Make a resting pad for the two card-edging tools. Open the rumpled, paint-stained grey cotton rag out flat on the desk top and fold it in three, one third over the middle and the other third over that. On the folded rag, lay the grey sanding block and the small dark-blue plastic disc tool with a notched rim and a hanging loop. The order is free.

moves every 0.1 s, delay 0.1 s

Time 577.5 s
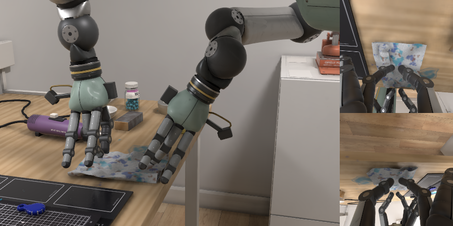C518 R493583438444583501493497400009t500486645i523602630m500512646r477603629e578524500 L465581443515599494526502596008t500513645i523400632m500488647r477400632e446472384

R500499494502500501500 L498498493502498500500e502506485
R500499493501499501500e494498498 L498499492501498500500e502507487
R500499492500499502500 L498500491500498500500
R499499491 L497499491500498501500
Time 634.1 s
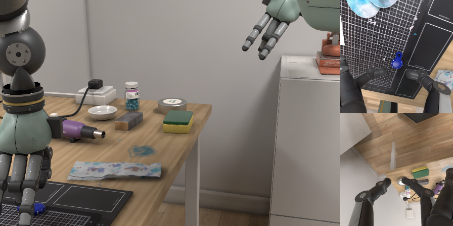C518 R560543514468593519451501413023t500479645i523602629m500519647r477603629e640454541 L445583398500600500501500600039t500529629i523397629m500472630r477398629e468474337

L501504499500495500500
L501504500500495500500
L502504500500495500500e499504501
L501505499500496501500
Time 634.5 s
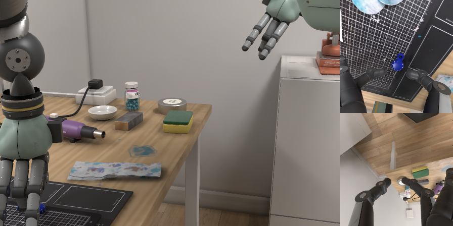C518 R560543514468593519451501413023t500479645i523602629m500519647r477603629e640454541 L445585398500600500494500600039t500529629i523397629m500472630r477398629e467475338

L501505499
L501505499
L501506500500500500500
L501504500
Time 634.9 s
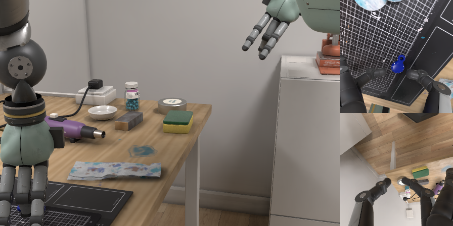C518 R560543513468593519451501413023t500479645i523602629m500519647r477603629e640454541 L445588397500600500491500600039t500529629i523397629m500472630r477398629e466476339

hold
hold
L501499499
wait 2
L501500500
hold
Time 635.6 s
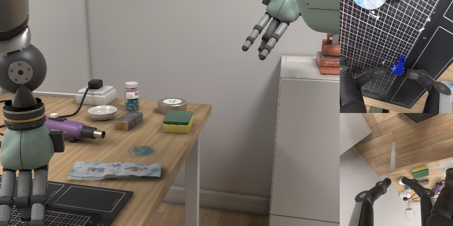C518 R560543513468593519451501413023t500479645i523602629m500519647r477603629e640454541 L445589398500600500491500600039t500529629i523397629m500472630r477398629e466476339

L501500500
hold
L501500499
hold
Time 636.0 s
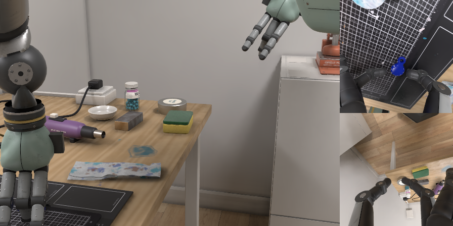C518 R560543514468593519451501413023t500479645i523602629m500519647r477603629e640454541 L445589398500600500491500600039t500529629i523397629m500472630r477398629e466476340

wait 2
L502500500
hold
L501501500
L501501500
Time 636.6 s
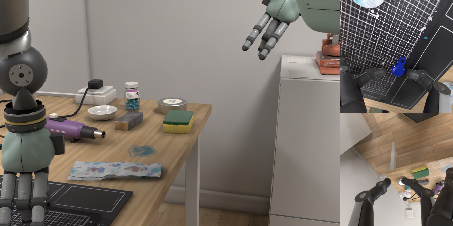C518 R560543513468593519451501413023t500479645i523602629m500519647r477603629e640454541 L445590397500600500491500600039t500529629i523397629m500472630r477398629e466476340

L501501500
hold
L501500500m500500501
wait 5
Lt500497500m500503501
Lt500495500m500505501
